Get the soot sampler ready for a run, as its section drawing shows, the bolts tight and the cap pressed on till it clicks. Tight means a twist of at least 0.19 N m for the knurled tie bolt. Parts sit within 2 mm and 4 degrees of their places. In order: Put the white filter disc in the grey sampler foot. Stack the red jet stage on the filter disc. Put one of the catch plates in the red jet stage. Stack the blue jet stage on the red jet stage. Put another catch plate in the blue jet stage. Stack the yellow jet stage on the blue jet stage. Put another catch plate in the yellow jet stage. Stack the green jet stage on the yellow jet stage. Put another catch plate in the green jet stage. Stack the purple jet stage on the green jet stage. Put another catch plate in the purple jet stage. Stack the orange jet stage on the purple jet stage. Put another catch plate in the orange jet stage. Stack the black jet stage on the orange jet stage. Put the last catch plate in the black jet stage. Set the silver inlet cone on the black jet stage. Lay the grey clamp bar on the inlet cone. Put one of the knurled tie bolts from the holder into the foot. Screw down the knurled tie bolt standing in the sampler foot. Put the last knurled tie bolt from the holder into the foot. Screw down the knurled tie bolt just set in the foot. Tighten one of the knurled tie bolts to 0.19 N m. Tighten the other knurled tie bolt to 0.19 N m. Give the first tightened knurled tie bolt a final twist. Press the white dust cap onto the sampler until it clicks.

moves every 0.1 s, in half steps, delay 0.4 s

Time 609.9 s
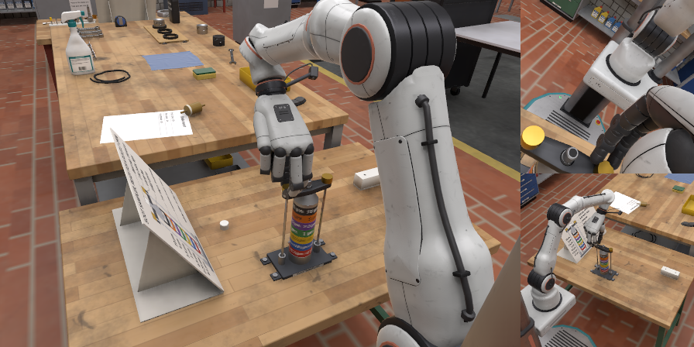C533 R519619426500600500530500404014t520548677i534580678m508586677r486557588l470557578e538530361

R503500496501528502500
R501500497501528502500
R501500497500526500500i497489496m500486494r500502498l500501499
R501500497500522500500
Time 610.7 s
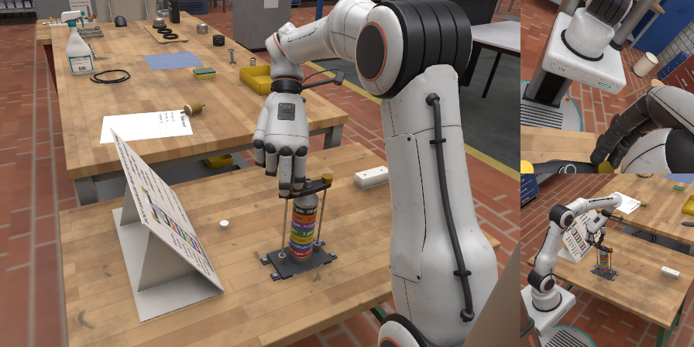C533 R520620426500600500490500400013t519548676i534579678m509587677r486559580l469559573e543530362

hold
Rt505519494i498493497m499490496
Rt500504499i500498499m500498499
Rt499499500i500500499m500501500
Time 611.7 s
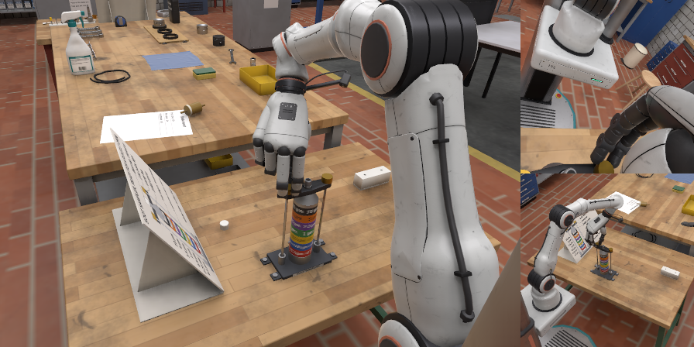C533 R520620425500600500483500401018t518546677i534580677m509589678r485560579l469560573e544529362

Ri499504501m500498501r500499505l501498507
Ri500499500m500497500r500500503l501499506
Ri500498500r500500503l501498504
Rt501500500l500500502
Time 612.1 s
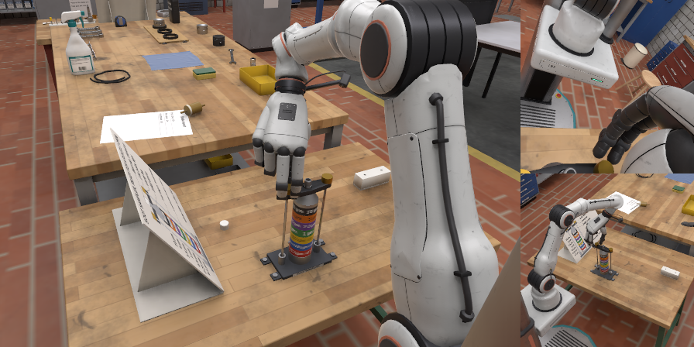C533 R520620425500600500483500401031t520540677i534591677m509595678r486557583l469557577e544529362

Rr500500503l501500502
Rr500500503
R501498497500498500500t500498500i500502500m500502500r500500503
R501496497500494500500
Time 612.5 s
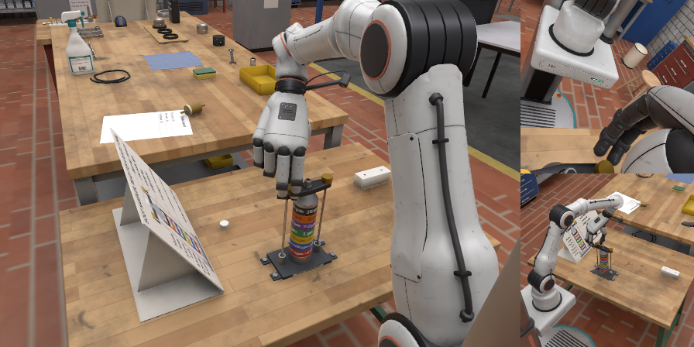C533 R520620425500600500483500401030t520540677i534592678m509592678r486557589l469556583e544529362

R502494499500490500500r500500502
R502488499500484500500r500500501
R500482500500478500500
R499476498500478500500
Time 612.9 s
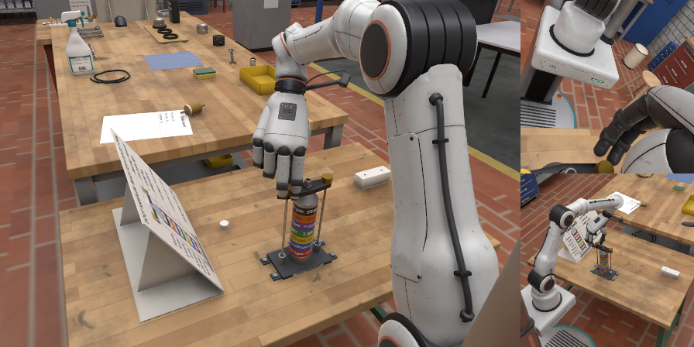C533 R520620425500600500484500401032t521539677i534593678m509593678r486557593l470556585e544529362

R501474497500478500500
R501474497500478500500
R502476499499478498500
R505482502499478498500
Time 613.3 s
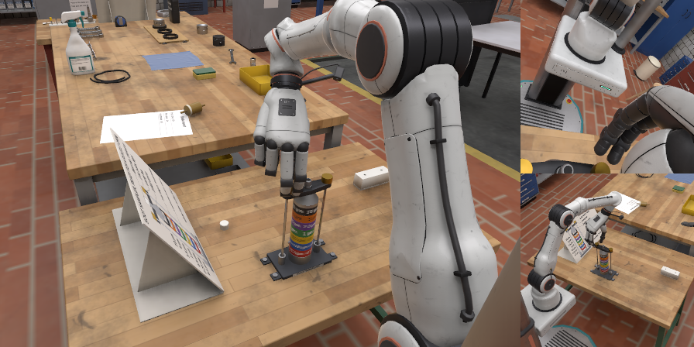C533 R520617426499600500498500400034t521539677i534594678m509594678r486557594l470556585e543529362

R512488505499478498500
R521494509500478500500
R530498513502476499500
R538500515501478497500
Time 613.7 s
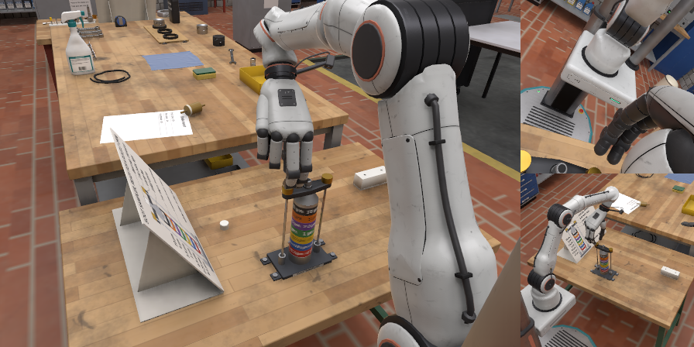C533 R520611426499600500514500401034t521539677i534594678m509594678r486557594l470556585e541529360

R541498516499478498500
R545500519499478498500
R548500521502478499500
R547500522502478499500
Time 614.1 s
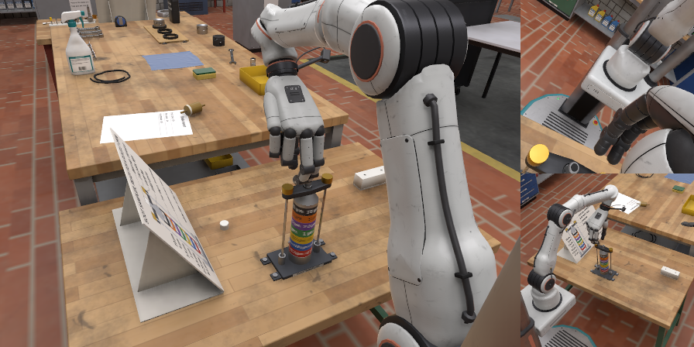C533 R525610429499600500532501405034t521539677i534594678m509594678r486557594l470556585e541529360

R543498520501476497500
R536498516501478497500
R530498513502478499500
R523498508500478500500
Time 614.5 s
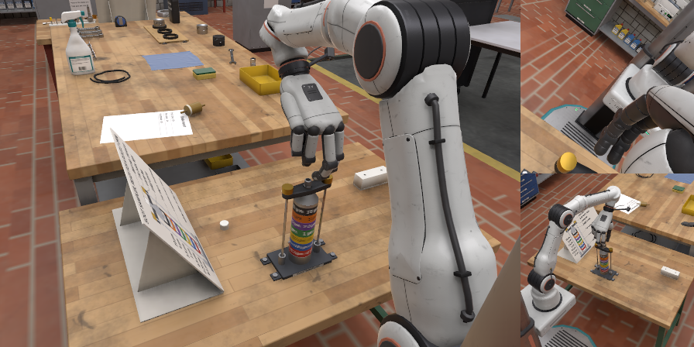C533 R534611434499600500547500412034t521539677i534594678m509594678r486557594l470556585e542529361

R514500504502478499500
R505506502502478499500
R501512497502478499500
R499518498501476497500
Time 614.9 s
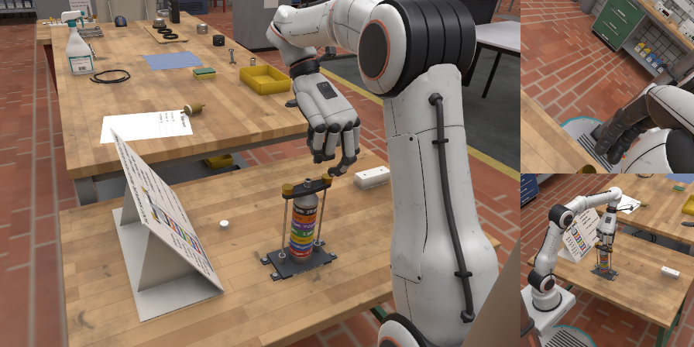C533 R541611437499600500562500421034t521539677i534594678m509594678r486557594l470556585e543529361

R499520498500476500500
R499520498500478500500
R501520497502478499500
R500518496502478499500
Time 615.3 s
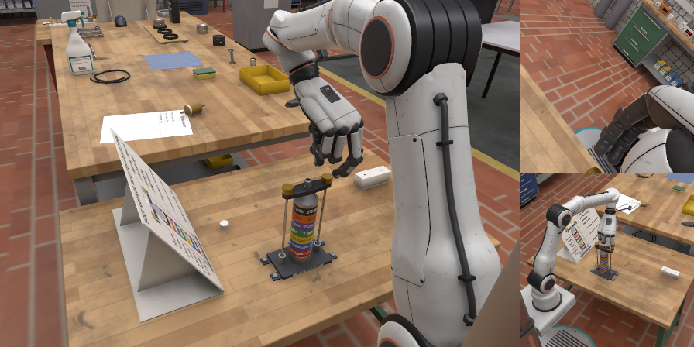C533 R542613438499600500574500433034t521539677i534594678m509594678r486557594l470556585e543528359

R500512496500480500500
R501504497500484500500
R502502499500488500500
hold
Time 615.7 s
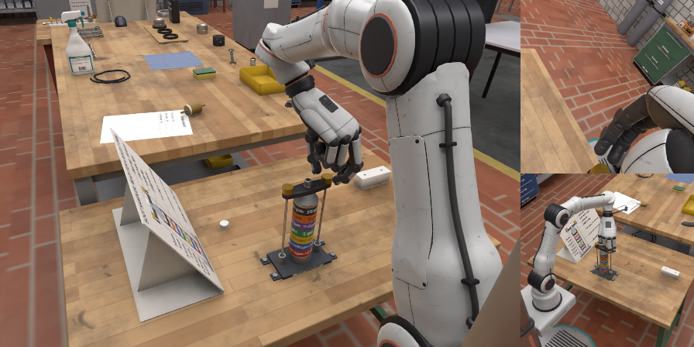C533 R541618438500600500585500447034t521539677i534594678m509594678r486557594l470556585e542526356

hold
hold
Rt500505500i500495500m500496500
Rt500506500i500494500m500495500
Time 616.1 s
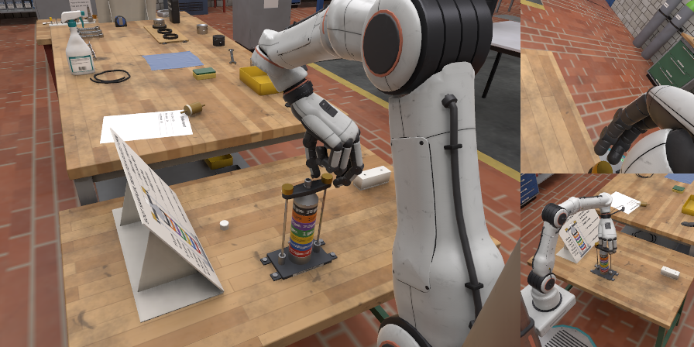C533 R541620438500600499590500456034t521539677i534594678m509594678r486557594l470556585e542525354

Ri500494500m500495500
Rt500505500i500494500m500495500
Rt500505500i500494500m500495500
Rt500499500i500494500m500495500
Ri500494500m499500500
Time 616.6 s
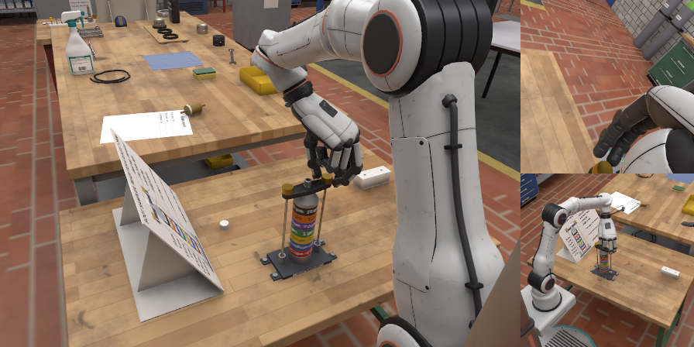C533 R541620438500600499590500456025t521543677i534589678m509590678r486557594l470556585e542525353

Rt500499499i500494499
Rt501510498i499496499m500495498r500500499l500500499
R501498497501506502500t502520495i498493497m500490497r500500496l500500496
R501498497501514502500i498493497m500491497l501500496
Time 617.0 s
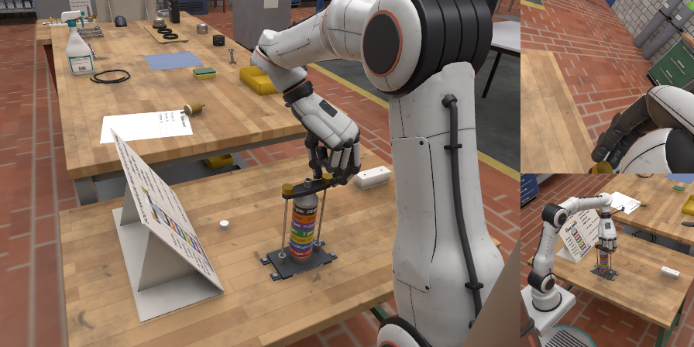C533 R541619438500600499590500456019t521544677i534583679m509586679r486557594l470556585e542525353

R502498499500522500500t502520494i498490496m499490496r500500496l501501496
R502498499500526500500t502520494m499489495r500500496l501501496
R501498497500528500500r500500496
R503498496500526500500t504520494r500501496l500501497
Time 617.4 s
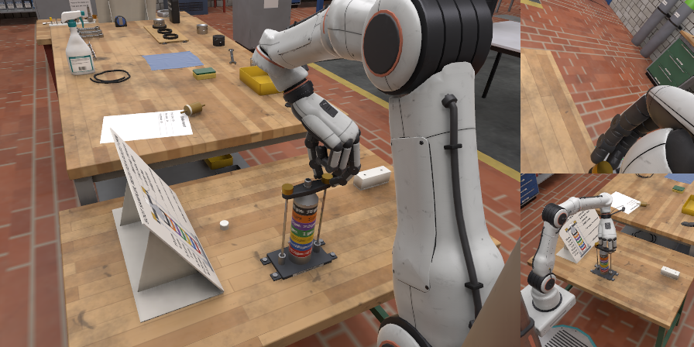C533 R541619438499600500588500453016t521546677i534581678m509586678r486557591l470556582e542525354

R503498496500528500500i498492497r500501496l500501497
R501498497500528500500
R501498497500528500500t505521493i498492497r500501496l500501497
R503498496501528502500t505520494l500501497
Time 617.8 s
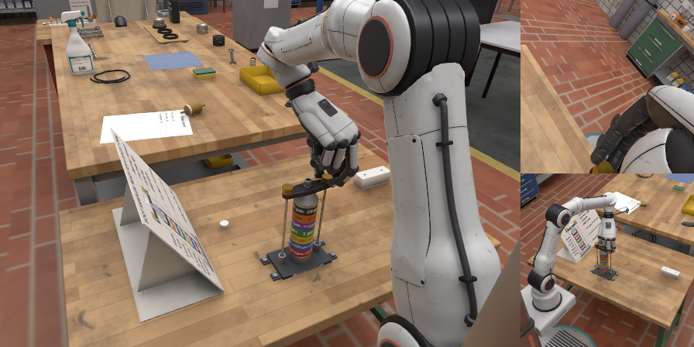C533 R541620438500600500578500437015t519546676i534580678m509586678r486557586l470557578e542527358

R504498498501528502500t505521494r499501497
R503498496500528500500m499488495r499502498l500501498
R501498497500528500500t506524492i498491496m499487494
R501498497500526500500t506527491i497489496m499485494r500502499
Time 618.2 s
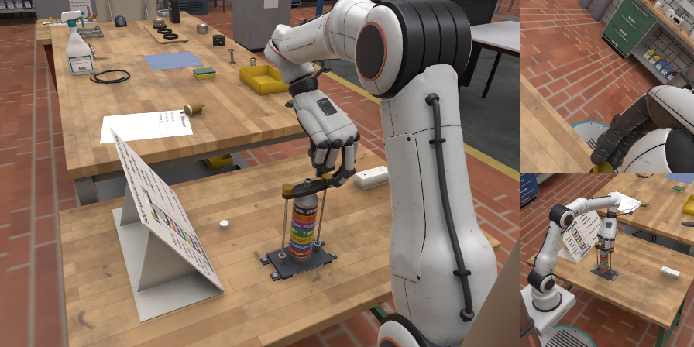C533 R542620438500600500563500423014t519547676i534579678m509586678r486558582l470558574e543530362

R502498499500520500500t506523493i498491497m500487495r500502499
R502498499501514502500t506522493m500488495
Rt507525492i498489496m500486494
Rt507528490i497488495m499484492
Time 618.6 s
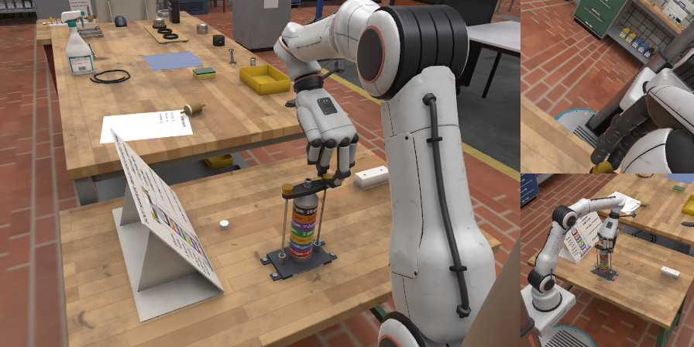C533 R542620438500600500546500411014t519547676i534579677m508586678r486560580l469560572e544531365

hold
R501498497500502500500
R501498497
hold
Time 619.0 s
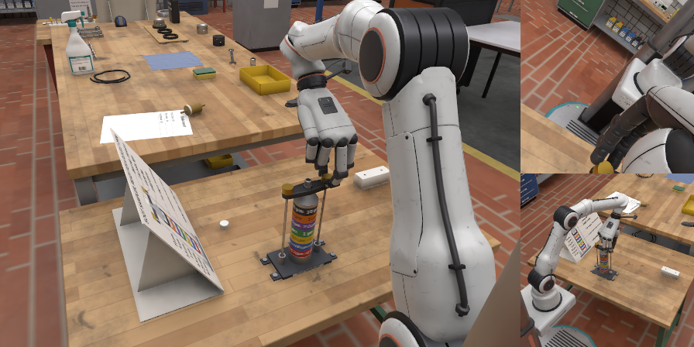C533 R542620438500600500539500408014t519547676i534579678m508586678r486561579l469560572e545532366

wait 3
Rt509528490
hold
hold
Rt506519494i498493497m500489495
Rt501504499i500498499m500497499
Rt500499500i500501500m500501500
R501498497t500499500i500501500m500502500
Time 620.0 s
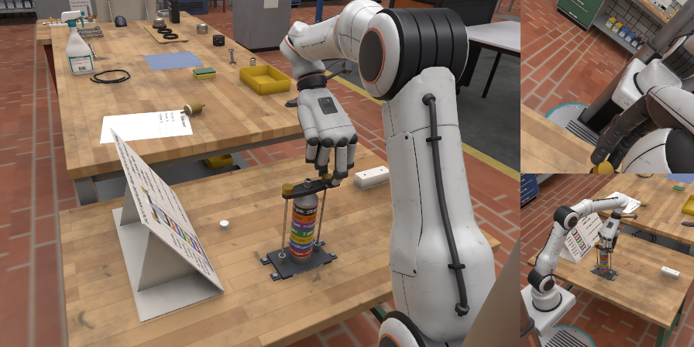C533 R543620438500600500538500408014t519547676i534579677m508586678r486561579l469560572e545532367

Rt500498500i499502500m500502500
Rt500498500i500502500m500503500
Rt501494500i500509500m500506500r500499502l500499502
Rt502495500i500512500m500504500r500495505l501496504
Rt502498500i500510500m500501500r500497509l500498506
Ri500503500r500499505l502496506
Rm501499500r500500504l501499508
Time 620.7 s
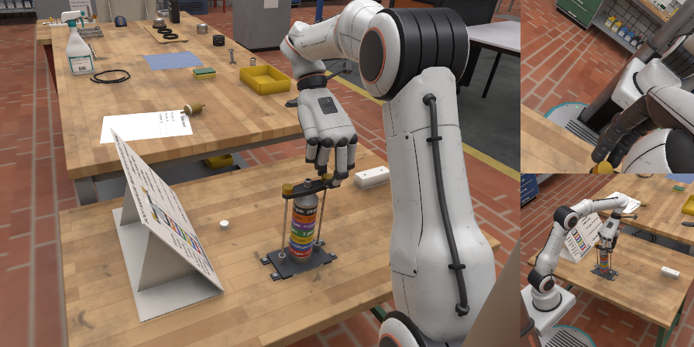C533 R543620438500600500538500407021t519543677i534583678m508590678r486561579l469560572e545532366

Rr500501505
Rl500501504
Rr500500503l500500502
Rr500499502
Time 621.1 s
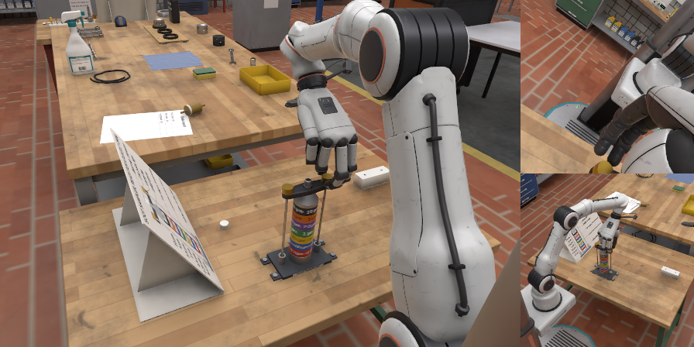C533 R542620438500600500538500407031t521540677i534593678m508592678r486558587l470555579e545532366

R501498497500498500500r500499502
R499498498500492500500
R499498498500484500500
R500498500500474500500
R502498499500468500500
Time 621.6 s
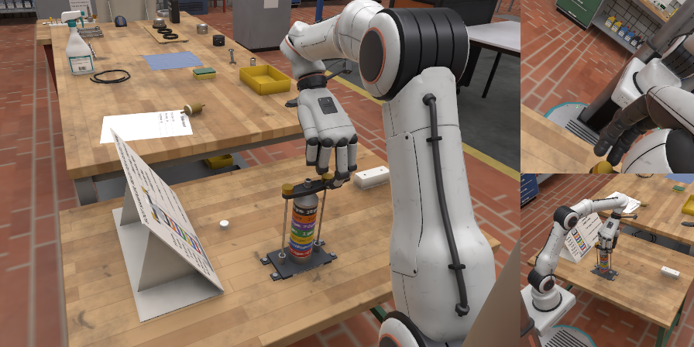C533 R542620438500600500538500407030t521540677i534592678m509592678r486558592l470555584e545532366

R501498497500466500500
R501498497500468500500
R499498498502468499500
R499498498502468499500
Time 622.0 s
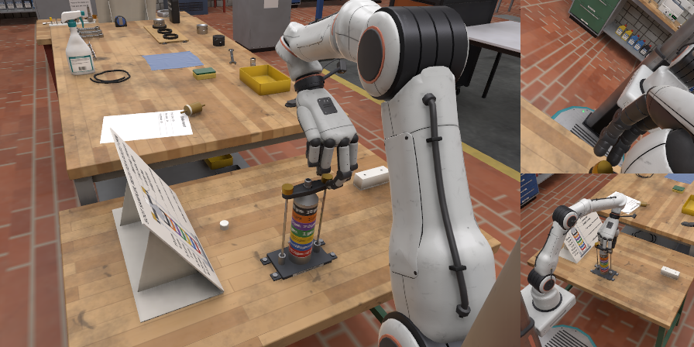C533 R542620438500600500548500412030t521540677i534592678m509592678r486557593l470555585e544532365

R499498498500468500500
R499496498500468500500
R499498498500468500500
R501498497502470499500
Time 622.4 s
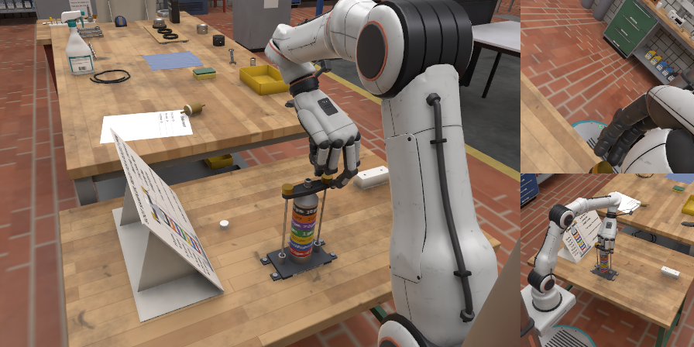C533 R542620438499600500569500427030t521540677i534592678m509592678r486557593l470555585e543529361

R501498497502474499500
R501498497500482500500
R502498499
hold
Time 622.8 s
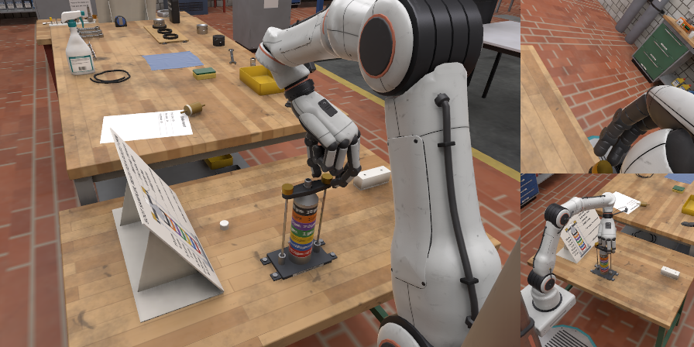C533 R541619438499600499584500446030t521540677i534592678m509592678r486557593l470555585e542526356

hold
Rt501501500m500498500
Rt501505500i500496500m500494500
hold
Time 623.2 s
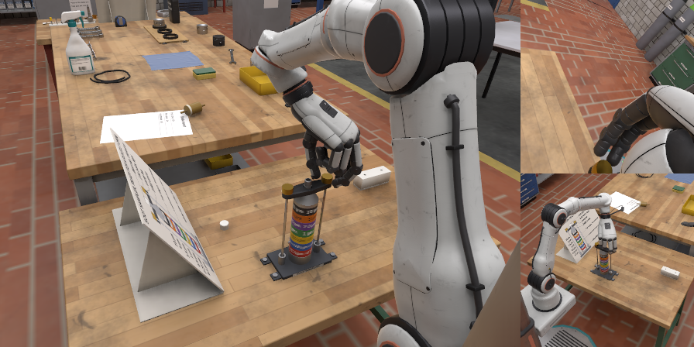C533 R541620438500600499591500458030t521540677i534592678m509592678r486557593l470555585e542525353

Rt500504500m500494499
Rt500504500i500496500m500499499
Rt500499500
Ri500496501
R501498497500504500500i500496500
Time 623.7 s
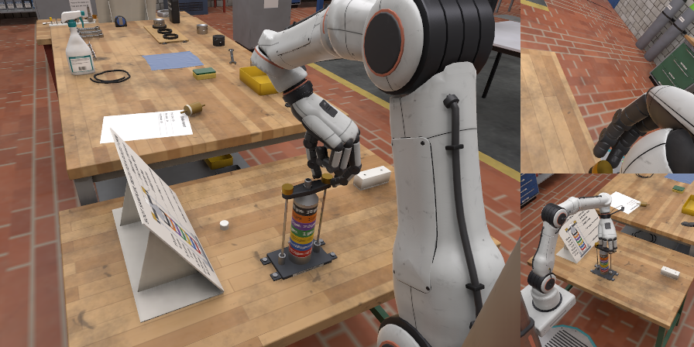C533 R541619438500600499591500458023t522544677i534589678m509588678r486557593l470555585e542525353

R501498497500510500500i500495500
R502498499500518500500i500494500
R504500498500524500500t500508498i499496499m499497499l501501499
R502500499500528500500t501517495i498492497m499492497r500500496l501501497
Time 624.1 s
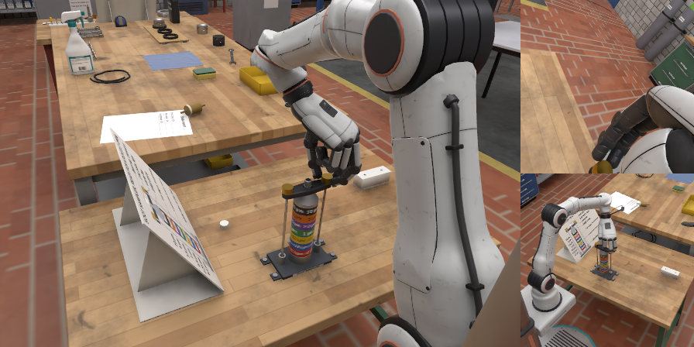C533 R541619438500600499591500458021t522544677i534585678m509588678r486557593l470555585e542525353

R501500497500528500500t502527492i497489495m499488495l501501496
R501498497500528500500t503527491i497488495m499487495r500500496
R503498496501528502500i497487495m499486494r500500496l501501496
R503498496501528502500t505526491r500500496
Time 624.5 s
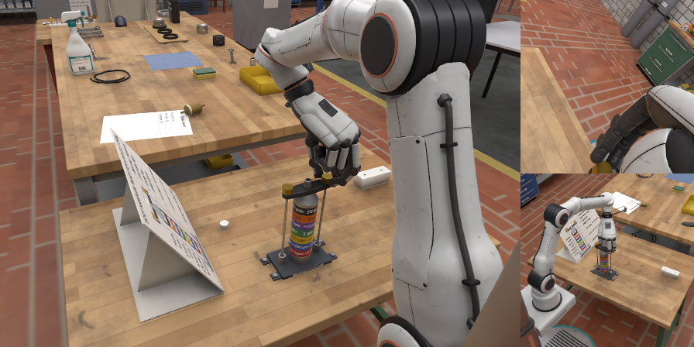C533 R541619438500600500583500445017t521545676i534581678m509587678r486557593l470556584e542526356

R503498496500528500500r500501496l500501497
R503498496498530501500r500501496l500500497
R503498496498530501500
R500498496500528500500t507526491r499501496l500501497
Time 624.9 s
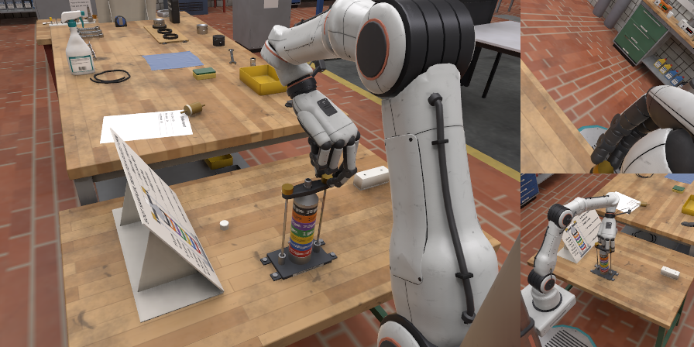C533 R542620438500600500570500429014t519548676i534580677m508586677r486557588l471557579e542529360

R500498496500528500500
R500498496501524502500
R501498497501518502500r500502498l500501498
R501498497500512500500
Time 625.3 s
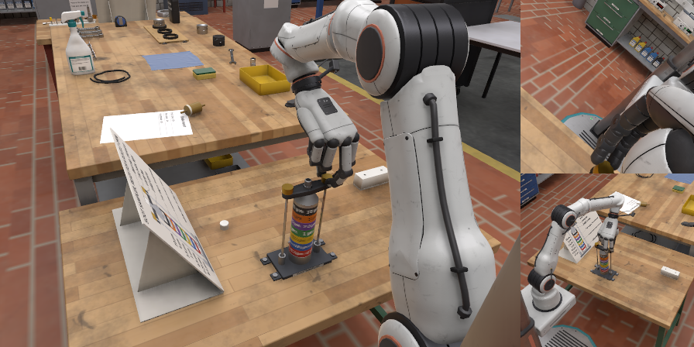C533 R542620438500600500553500415014t518548676i534579677m508586677r487558583l470557576e543531364

hold
hold
Rt505518495i498493497m500490496
Rt501504499i500498499m500498499
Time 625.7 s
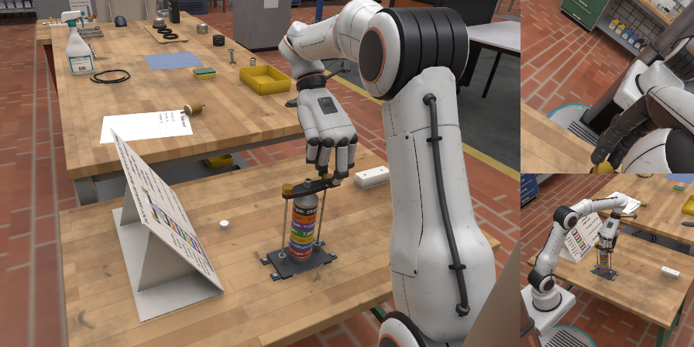C533 R543620438500600500539500408014t519548676i534579677m508586678r486559580l469559573e545532366

Rt500499500i500501500m500501500
Rt500499500i500501500m500502500
Rt500498500i499502500m500502500
Rt500498500i500502500m500503500
Rt501495500i500509500m500505500r500499502l500499502
Rt502495500i500511500m500504500r500496505l501496504
Rt502498500m500501500r500498508l501497507
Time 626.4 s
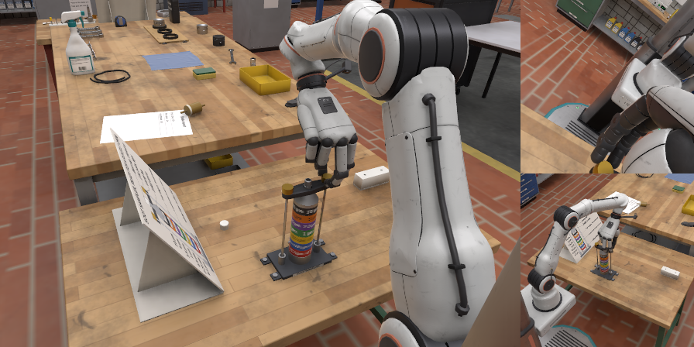C533 R542619438500600500538500408018t518545676i534581678m508588678r486560580l469559572e545532367

Rt502500500i500503500r500499506l501499504
Rr500500504l500500503
Rr500500503l500500502
Rr500500503l500500502
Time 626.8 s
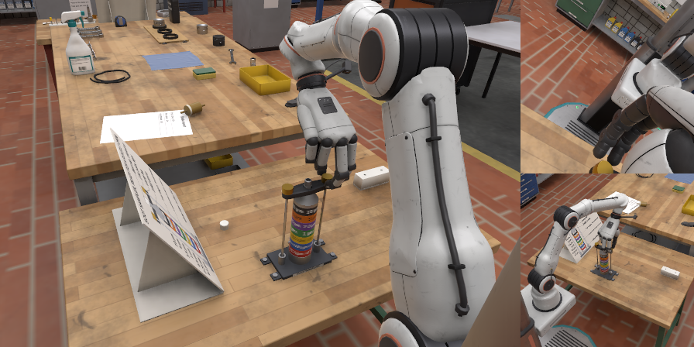C533 R542619438500600500538500407030t520540676i534591678m508593678r486557583l469556575e545532367

Rr500500503l501500502
Rr500500503l501500502
R501498497501498502500r500500503l500500502
R501498497501492502500l500500503
